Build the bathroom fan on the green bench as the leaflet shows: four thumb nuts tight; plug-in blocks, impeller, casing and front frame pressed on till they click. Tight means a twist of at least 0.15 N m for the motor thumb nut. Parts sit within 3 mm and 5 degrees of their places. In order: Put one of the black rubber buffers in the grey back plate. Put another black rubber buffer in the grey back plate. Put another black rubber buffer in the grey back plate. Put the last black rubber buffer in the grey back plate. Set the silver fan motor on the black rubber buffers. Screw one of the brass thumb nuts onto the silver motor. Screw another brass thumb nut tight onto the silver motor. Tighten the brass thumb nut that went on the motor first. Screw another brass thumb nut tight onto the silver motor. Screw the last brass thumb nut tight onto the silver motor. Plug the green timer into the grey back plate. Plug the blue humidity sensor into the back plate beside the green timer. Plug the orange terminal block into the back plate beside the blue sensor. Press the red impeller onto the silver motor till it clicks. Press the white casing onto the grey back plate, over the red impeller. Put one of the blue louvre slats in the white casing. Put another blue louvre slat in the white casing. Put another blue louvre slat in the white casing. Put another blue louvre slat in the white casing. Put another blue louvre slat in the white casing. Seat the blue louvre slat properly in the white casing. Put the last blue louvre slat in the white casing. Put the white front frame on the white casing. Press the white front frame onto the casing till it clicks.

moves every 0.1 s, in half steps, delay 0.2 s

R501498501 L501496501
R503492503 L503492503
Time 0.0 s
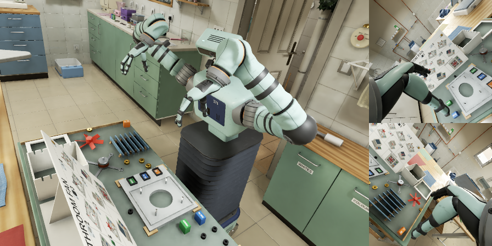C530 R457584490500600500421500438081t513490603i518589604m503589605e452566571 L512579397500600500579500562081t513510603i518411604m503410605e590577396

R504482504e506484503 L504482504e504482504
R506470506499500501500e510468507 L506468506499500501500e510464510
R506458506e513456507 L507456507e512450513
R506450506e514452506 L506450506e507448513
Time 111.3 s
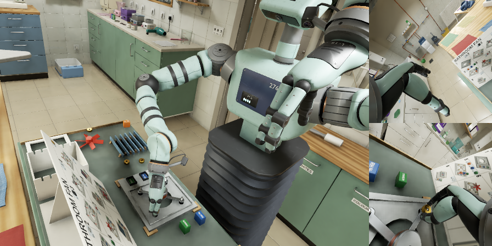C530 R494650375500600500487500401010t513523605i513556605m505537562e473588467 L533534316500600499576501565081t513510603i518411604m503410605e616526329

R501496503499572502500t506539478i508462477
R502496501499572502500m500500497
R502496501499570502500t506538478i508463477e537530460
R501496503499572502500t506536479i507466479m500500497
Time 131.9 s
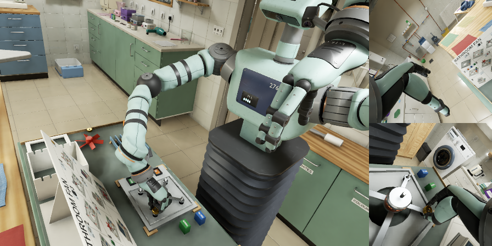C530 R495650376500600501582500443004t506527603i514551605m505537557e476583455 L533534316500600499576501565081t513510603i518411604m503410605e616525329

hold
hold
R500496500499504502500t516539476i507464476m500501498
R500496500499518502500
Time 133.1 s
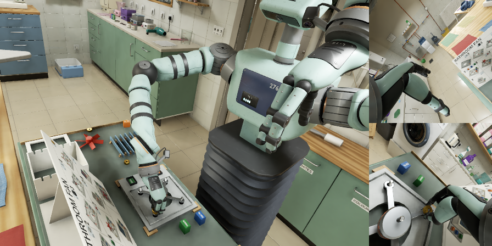C530 R495650376500600500545500411005t506527603i515552605m505538553e471574460 L533534316500600499576501565081t513510603i518411604m503410605e616526329

hold
hold
R498496504500504500500t518540474
R498496504500520500500
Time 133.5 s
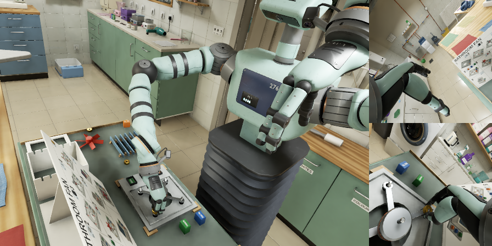C530 R495650376500600500544500410005t507527603i515552605m505538553e471573460 L533534316500600499576501565081t513510603i518411604m503410605e616526329

R498496504502534501500
R498496504502540501500
R497500507500490500500t497520487i508465475e500512504
Rt492501503i507470478
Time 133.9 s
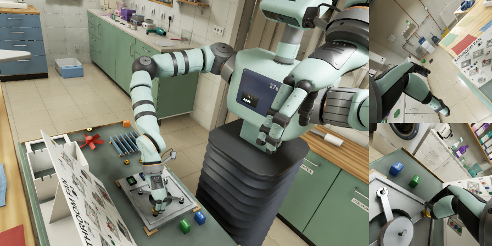C530 R496650375501600500528500404000t524554590i514545603m505538553e471569459 L533534315499600499576501565081t513510603i518411604m503410605e616526329

Rt492498505i506474481
R488496512499500502500t493501502i505479485
Rt493501501i505478483
hold
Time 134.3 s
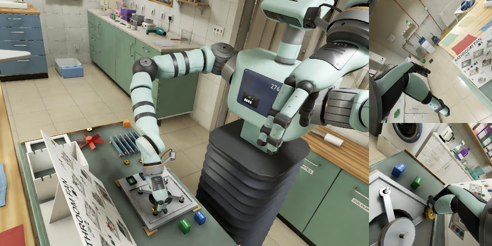C530 R497650376502600500536499407000t525560588i516537600m505538553e471571459 L533534316500600499576501565081t513510603i518411604m503410605e616525329

Rt492501500i506476481
R498498504500500500500
R498498504
Ri505479483
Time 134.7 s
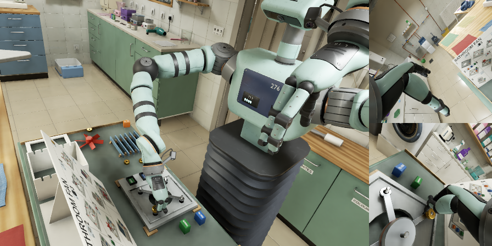C530 R497650376501600500535499407000t525560589i516536600m505538553e471571459 L533534315499600500576501565081t513510603i518411604m503410605e616526329

Ri505481485
hold
hold
R501498503500500500500
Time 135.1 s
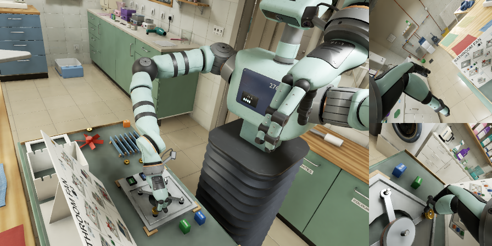C530 R497650376502600499535499406000t525559589i516534598m505538553e471571459 L533534316500600499576501565081t513510603i518411604m503410605e616526329

hold
hold
hold
hold
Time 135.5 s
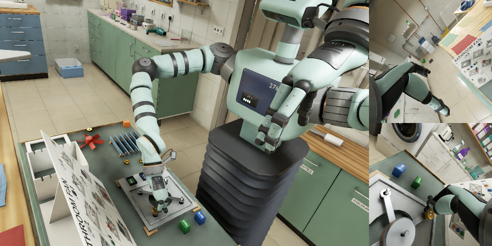C530 R497650376502600500535499406000t526559589i516533598m505538553e471571459 L533534316500600499576501565081t513510603i518411604m503410605e616526329

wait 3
Rt493502499
Rt492496503i502489492m500500501
Rt490479512i499508503m500499504
Rt488464515i497525507m500499508
Rt488462515i497526507m500499505
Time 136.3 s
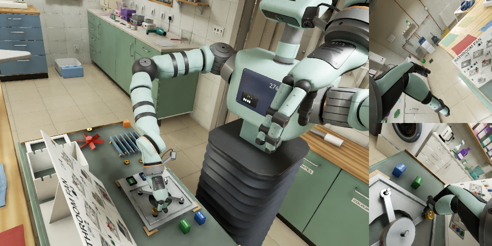C530 R497650376502600500535499406000t526558589i516533598m505538553e471571459 L533534316500600499576501565081t513510603i518411604m503410605e616526329

Rt489468511i497525506m500500502
R502498501t493483504m500500502
Rt497493501i499503500
Rm500500503
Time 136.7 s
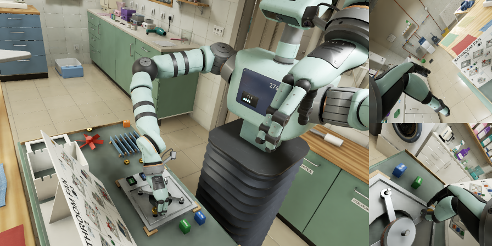C530 R497650376502600500535499406009t516525604i513557605m505536559e471571459 L533534316500600499576501565081t513510603i518411604m503410605e616526329

hold
R501496503
R492496503499494502500
R481496503501488503500
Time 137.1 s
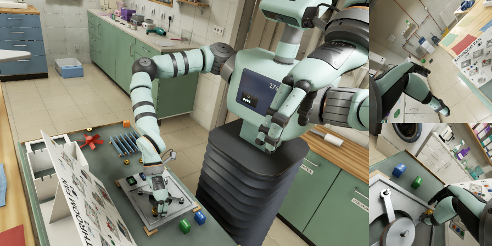C530 R497650376502600500535499406017t513518605i512561605m505536562e471571459 L533534316500600499576501565081t513510603i518411604m503410605e616526329

R483498504501484503500
R490498502501484503500
R493498501502486501500
R495496502500486500500
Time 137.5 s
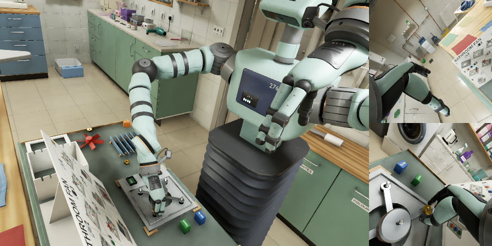C530 R494650376500600500542500409018t513518605i512561605m505536563e471572460 L533534316500600499576501565081t513510603i518411604m503410605e616526329

R497496501
R499496502499496502500
hold
R501498503500500500500
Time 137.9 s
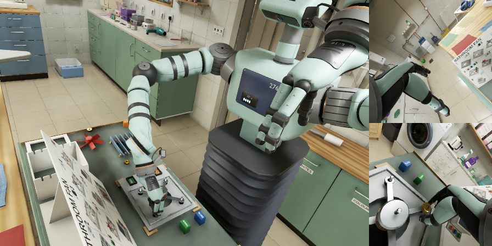C530 R493650376500600501551501414018t513518605i512561605m505536563e471575460 L533534316500600499576501565081t513510603i518411604m503410605e616526329

hold
hold
R507496503
R513494501e501492494
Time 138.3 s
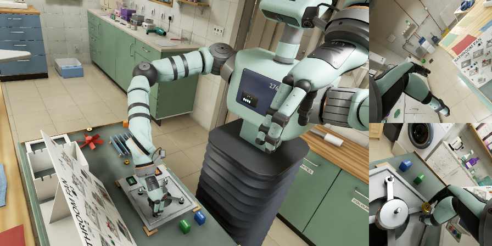C530 R493650376499600501551501414018t513518605i512561605m505536563e471576460 L533534316500600499576501565081t513510603i518411604m503410605e616526329

R510494502498500499500e501494494
R505496502
hold
hold
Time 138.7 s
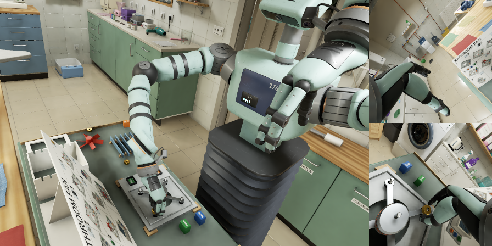C530 R495650376500600500551500414018t513518605i512561605m505536563e471574459 L533534316500600499576501565081t513510603i518411604m503410605e616526329

R501498503t500504500i500498500
R501498503500502500500t500506500i500496500
R501498503500504500500t500506500i500496500
R501498503500504500500t500505500i500496500
R501498503500506500500t500504500i500496500
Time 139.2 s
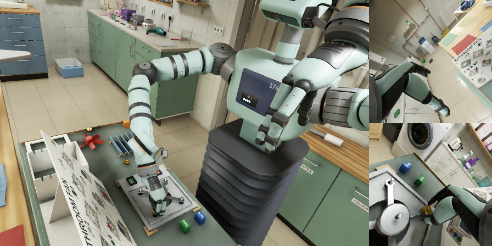C530 R495650376500600500551500414016t513520605i512560605m505536563e471574459 L533534316500600499576501565081t513510603i518411604m503410605e616526329

R501496503500510500500t500499500i500496500
R501496503500516500500t500501499i500499500
R501498503499526502500t502518494i503484495m500500499
R501498503499534502500t504533485i506470485m500500497
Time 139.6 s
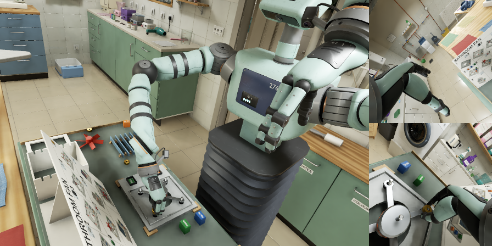C530 R495650376500600500546500411009t513524605i512556605m505536563e471573459 L533534316500600499576501565081t513510603i518411604m503410605e616526329

R501496503500536500500t504533483i506468483
R499496502500538500500t503525489i504476489m500500497
R497496501500538500500t503528487i504473487m500500497
R495496502500536500500t505532484i506470484
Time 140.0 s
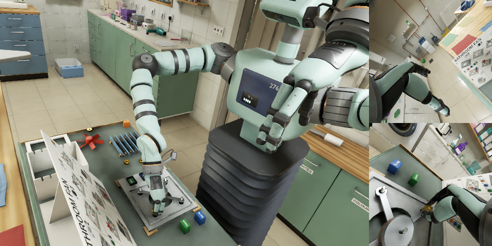C530 R495650376499600500525501403004t513528604i514553605m506536560e471566457 L533534316500600499576501565081t513510603i518411604m503410605e616526329

R493496501499524502500t507535480i507467480m500500497
Rt508538476i506465477
Rm500500497
Rt509538476
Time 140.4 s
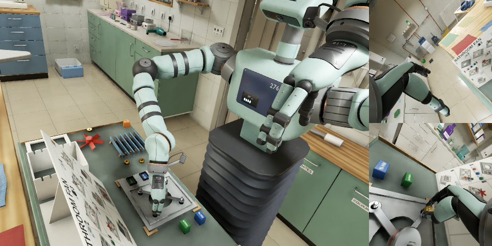C530 R496650376500600501502501400004t510528604i514551604m506536557e471572460 L533534316500600499576501565081t513510603i518411604m503410605e616526329

R491496500500504500500t510538476m500500498
R491496500500518500500
R491496500499532502500
R490496502499540502500t511538476i505467478m500501499
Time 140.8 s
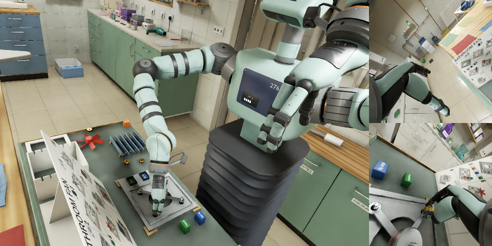C530 R496650376500600501500501400002t510529604i515551604m506536554e471573460 L533534316499600499576501565081t513510603i518411604m503410605e616526329

R490496502499542502500
R488496501499542502500
R497498503500498500500t506535477i505468478
Rt500523485i505472480
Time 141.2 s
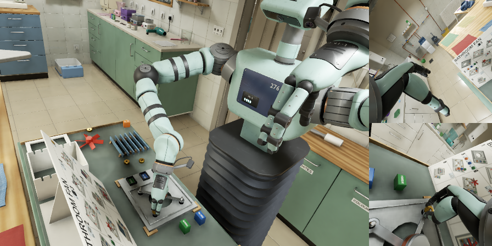C530 R497650376500600500475500403000t513533602i516547603m506537553e472578461 L533534316499600499576501565081t513510603i518411604m503410605e616526329

hold
Rt499524483i506471479
hold
Rt498523483i507470479
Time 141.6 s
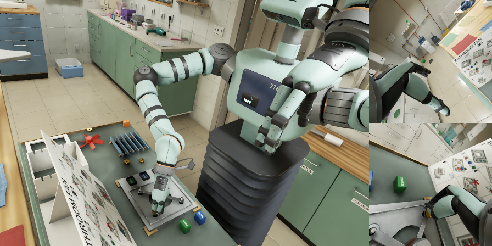C530 R497651375501600500476500403000t521544599i515544602m506537553e472579461 L532534315500600500576501565081t513510603i518411604m503410605e616525329

Ri507470478
hold
R499496506500500500500t497517488i507472479
R499496506t496514490i506475482
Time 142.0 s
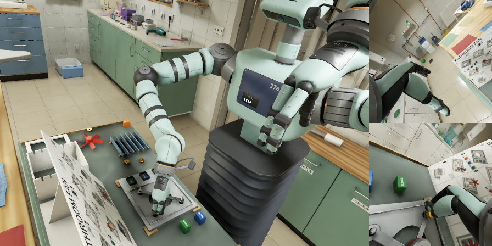C530 R497651375501600500476500403000t522551596i515542602m506537553e472579460 L533534315499600500576501565081t513510603i518411604m503410605e616525329

Ri505479485
Rt493509494i504484488
hold
Rt492508495
